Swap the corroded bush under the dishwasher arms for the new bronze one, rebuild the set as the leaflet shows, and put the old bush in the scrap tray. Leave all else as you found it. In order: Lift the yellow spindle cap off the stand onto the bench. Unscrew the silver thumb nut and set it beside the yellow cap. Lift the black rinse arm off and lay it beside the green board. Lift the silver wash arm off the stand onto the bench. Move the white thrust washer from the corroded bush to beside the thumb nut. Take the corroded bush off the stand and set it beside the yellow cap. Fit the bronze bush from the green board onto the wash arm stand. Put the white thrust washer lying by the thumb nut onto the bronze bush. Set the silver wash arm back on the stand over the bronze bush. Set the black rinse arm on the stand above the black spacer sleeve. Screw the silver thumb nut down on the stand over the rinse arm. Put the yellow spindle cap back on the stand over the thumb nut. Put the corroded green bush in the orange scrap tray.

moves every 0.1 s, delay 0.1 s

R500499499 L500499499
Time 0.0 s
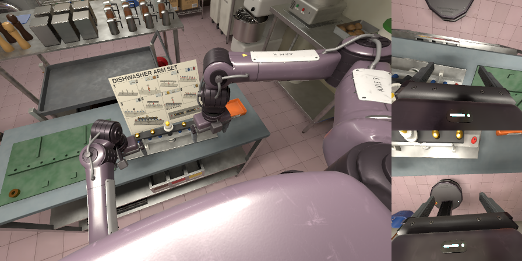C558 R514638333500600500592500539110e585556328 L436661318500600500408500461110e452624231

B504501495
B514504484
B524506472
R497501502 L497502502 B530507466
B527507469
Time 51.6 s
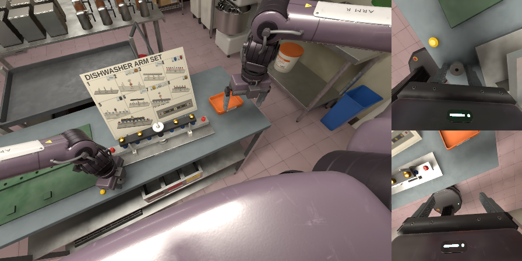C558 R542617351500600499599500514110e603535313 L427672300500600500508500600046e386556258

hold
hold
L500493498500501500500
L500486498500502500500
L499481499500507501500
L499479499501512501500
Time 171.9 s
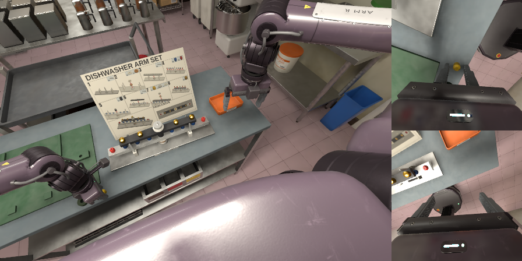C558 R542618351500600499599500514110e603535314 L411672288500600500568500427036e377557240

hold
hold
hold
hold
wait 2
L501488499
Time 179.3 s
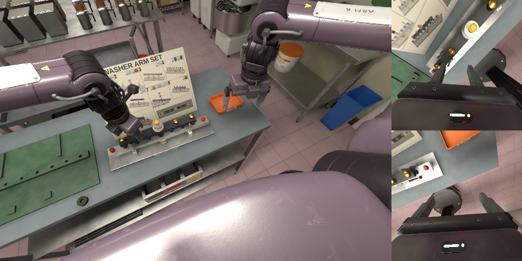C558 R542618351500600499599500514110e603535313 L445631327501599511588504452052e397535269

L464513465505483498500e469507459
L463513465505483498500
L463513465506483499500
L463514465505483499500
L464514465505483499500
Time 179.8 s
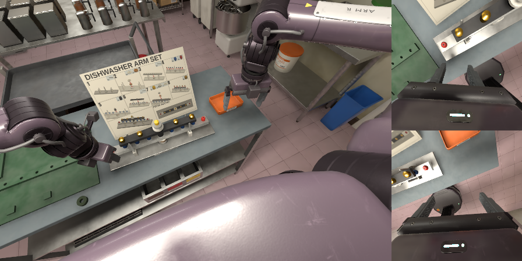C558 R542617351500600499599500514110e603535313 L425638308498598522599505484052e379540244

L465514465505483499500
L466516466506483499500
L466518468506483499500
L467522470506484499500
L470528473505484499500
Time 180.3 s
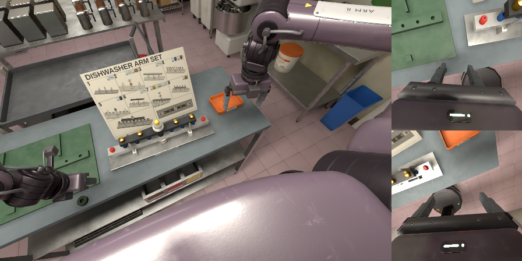C558 R542617352500600499599500514110e603535314 L405647290492595530598503518052e373549212

L477528479504486500500
L487524488503491500500
L495516495502495500500e500505498
L500507498
hold
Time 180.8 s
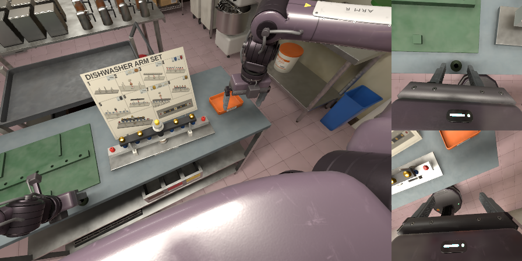C558 R542617352500600499599500514110e603535314 L395661281486593534592500539052e375554200

L500498500
hold
L500505499
L501515499
L501521499
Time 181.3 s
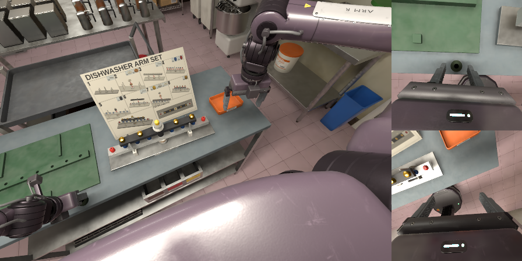C558 R542618352500600500599500514110e603535314 L394662281486593535592500539052e375554200

L500522499
L500516499e499508508
hold
L500500498
hold
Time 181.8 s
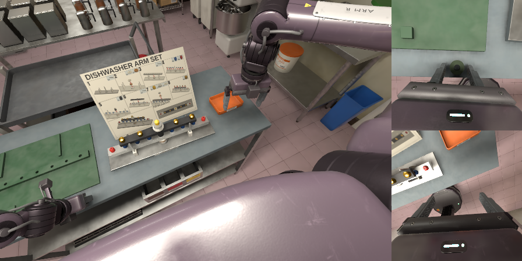C558 R542617352500600499599500514110e603535314 L395671281486593534592500539052e374557205

L501500499500500500460
L500500500500500500460
L500500499500500500460
hold
L501499499
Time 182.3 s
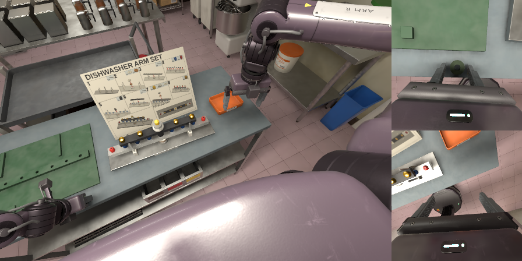C558 R542617352500600499599500514110e603535314 L394671281486593534592500539052e374557205

L501499499500500500460
hold
L500499500
hold
hold
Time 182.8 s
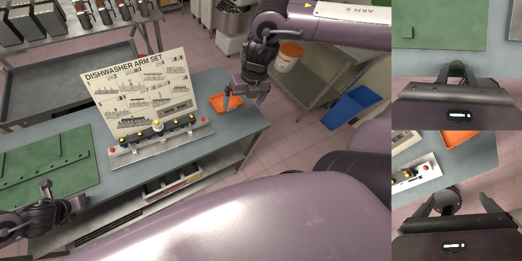C558 R542617352500600499599500514110e603535314 L394671281486593534592500539035e374557205

hold
hold
hold
L502499499
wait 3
L501490500
L503480501
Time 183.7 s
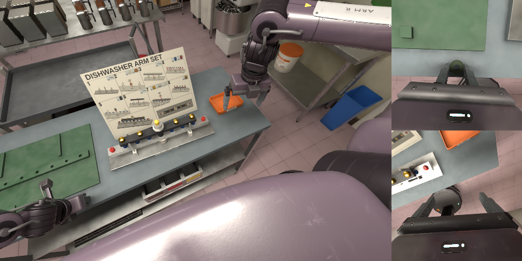C558 R542617352500600499599500514110e603535314 L395671281486593534592500539035e374557205

L511470503
L520463507
L526462510
L529464512
L530465513
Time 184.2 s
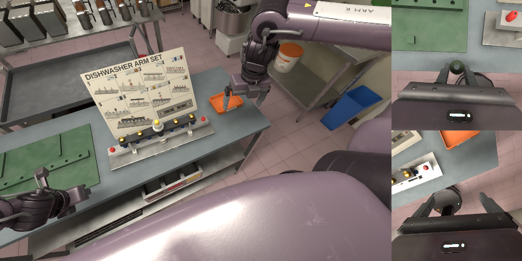C558 R542617352500600500599500514110e603535314 L404653285486593535592500539035e374555203

L530465513
L531464512
L531464511e500486548
L530466511e504481550
L528468511e508477548
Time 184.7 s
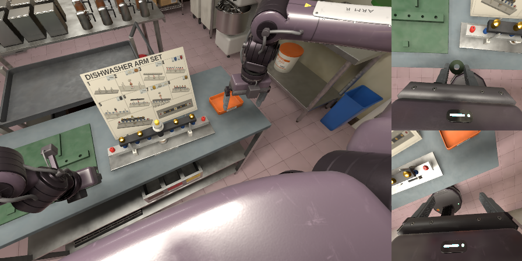C558 R542617352500600499599500514110e603535314 L421633292486593535592500539035e373551222

L523475509e510474539
L515484505e509476525
L507491501e505487511
hold
hold
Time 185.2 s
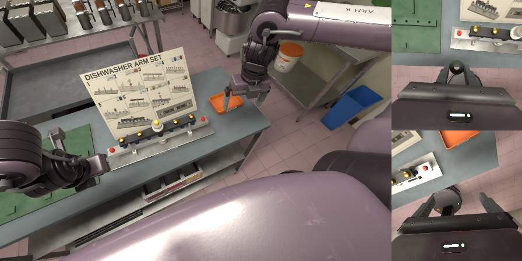C558 R542618351500600499599500514110e603535313 L429624295485593534592500539035e377539239

hold
hold
hold
B500498500
B501492500
B501483500
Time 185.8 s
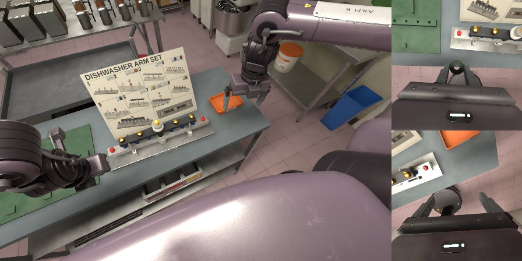C558 R542617352500600499599500514110e603535314 L429624295486593534592500539035e377539239

L502499501500500501500 B501474500
B502466500
B503459500
B503453500
L501499499 B503448500
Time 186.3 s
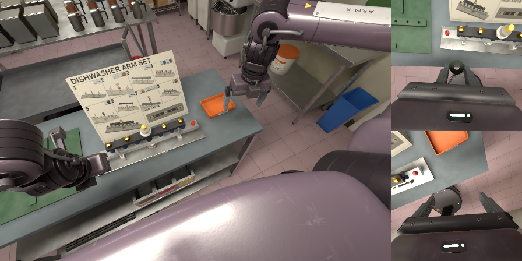C558 R542617352500600500599500514110e604535314 L429624296485593534592500539035e378539240

B503445500
B503442500
B503441500
B503441500
B504442500
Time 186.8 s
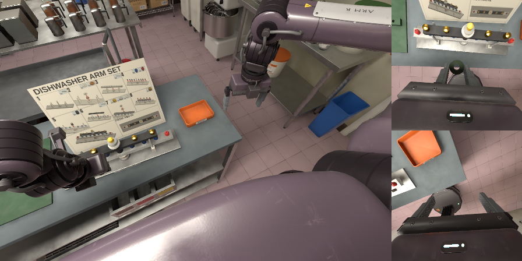C558 R542617351500600499599500514110e603535314 L429624295485593534592501539035e377539240

B504444500
B503448500
B502453500
B502460500
B502467500
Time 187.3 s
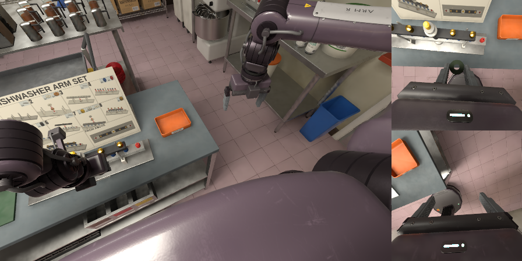C558 R542618351500600499599500514110e602535313 L429624295485593534592501539035e376539239

B502474500
B501482500
B500491500
hold
hold
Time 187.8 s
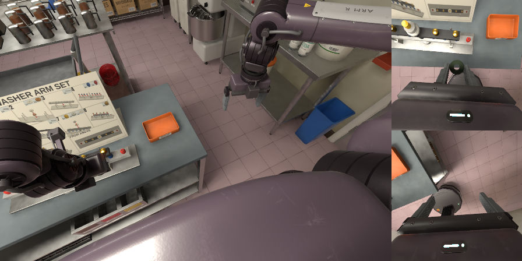C558 R541618351500600499599500514110e602535313 L428624295485593534592501539035e376539238

hold
hold
hold
hold
hold
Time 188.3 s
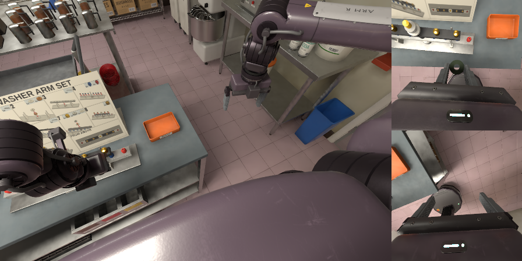C558 R542618352500600499599500514110e603535314 L429624295485593534592501539035e377539240

hold
L500500500
L504504508e505497513
L509508517e510493524
L514513529e516496535
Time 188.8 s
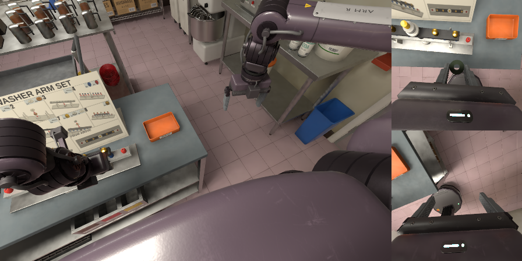C558 R542618352500600500599500514110e603535314 L430625297485593534592500539035e378539243

L518517538e520505541
L520519541e523509541
L520519542e525511538
L520518541e526512534
L520518541e527514531
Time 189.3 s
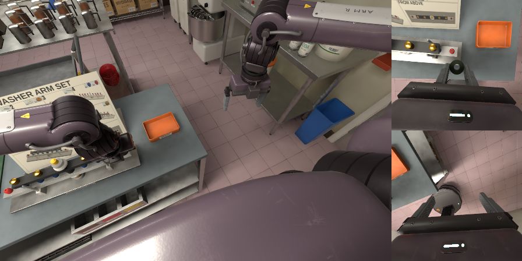C558 R542618351500600499599500514110e603535313 L439635318485593534592501539035e389541263

L519519542
Re498500502 L520520543e529522526
L520520542e531523524
L520520541e533518523
L520519541501500499500e539516521
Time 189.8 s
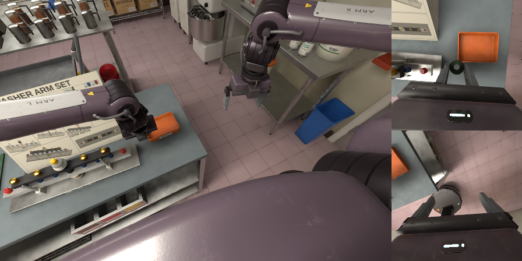C558 R542617351500600499599500514110e603535313 L450646342485593534592501539035e406550279

L518517538
L514513530
L509508521
L504504509
hold
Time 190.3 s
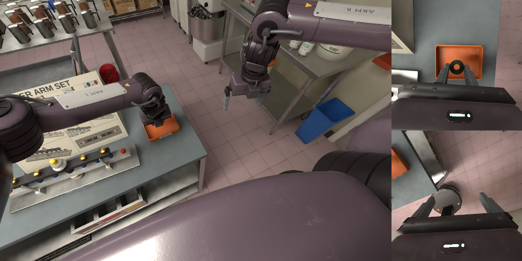C558 R542617351500600499599500514110e603535313 L459655361485593534592500539035e424558287

hold
hold
hold
hold
L500507499
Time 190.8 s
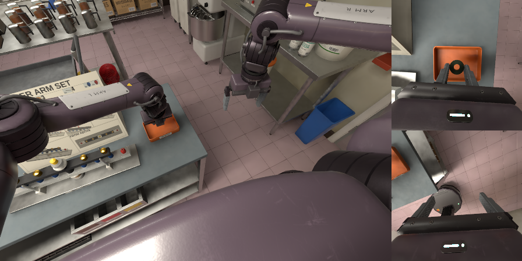C558 R542617351500600499599500514110e603535313 L459655362486593534592500539035e424558288

L500515499
L500521498
L499524498
L499523498
L500518498
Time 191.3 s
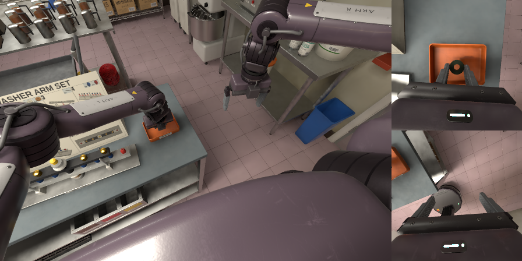C558 R542617351500600499599500514110e603535313 L460664362485593534592500539035e427564288

L500510498
L500504499500500500517
L499500499
L499500498
hold
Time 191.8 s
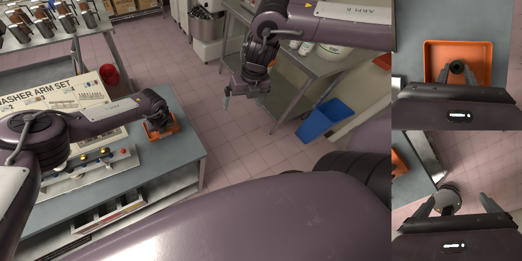C558 R542617351500600499599500514110e603535313 L460670362485593534592500539035e429567287

hold
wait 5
L499499498
hold
hold
hold
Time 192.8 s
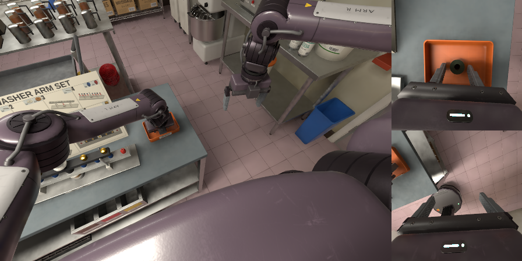C558 R542617351500600499599500514110e603535313 L460670362485593534592500539052e429567287

L499489498
L499479498
L499468495
L500461489
L502457483
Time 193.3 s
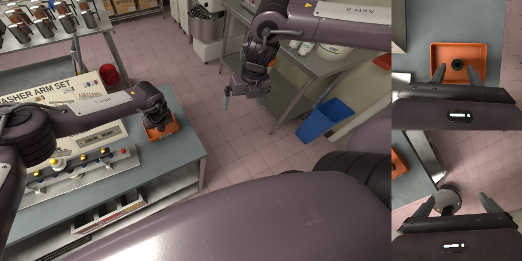C558 R542617351500600499599500514110e603535313 L459660360486593534592500539052e425562287

L503459476
L504461472500500500500e485476495
L504462470
L504462469
L505464469e493468494
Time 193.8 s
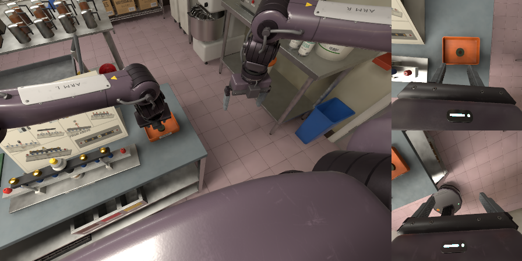C558 R542617351500600499599500514110e603535313 L462637347486593535592500539052e415548284

L505465469e500454494
L504466470e503453492
L503474476e501468492
L502483483
L500491491
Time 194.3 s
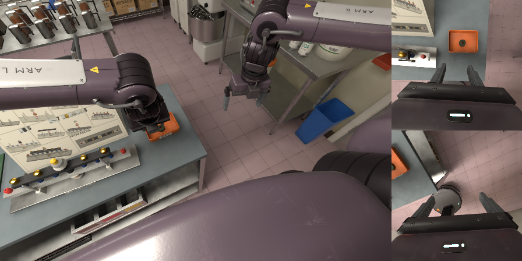C558 R542618351500600499599500514110e602535314 L464621333486593535592500539052e413529280

hold
hold
hold
hold
hold
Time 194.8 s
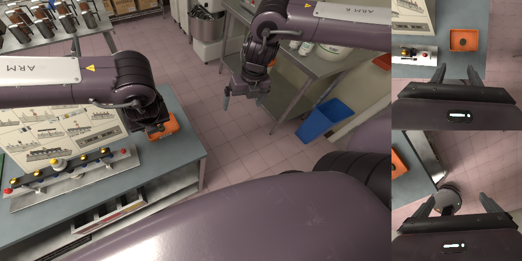C558 R542618351500600499599500514110e603535313 L464620332486593534592500539052e413527279

hold
hold
hold
hold
hold
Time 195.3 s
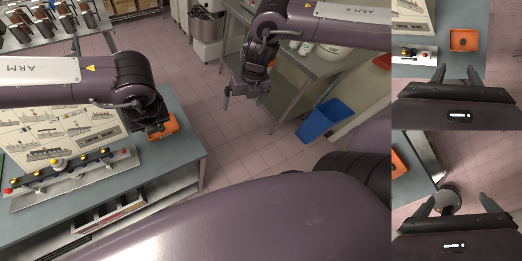C558 R542618351500600499599500514110e603535313 L464620332486593534592500539052e413527279

hold
hold
hold
hold
hold
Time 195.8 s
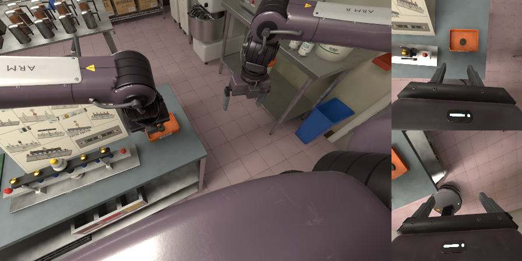C558 R542618351500600499599500514110e603535313 L464620332485593534592500539052e412527279

done
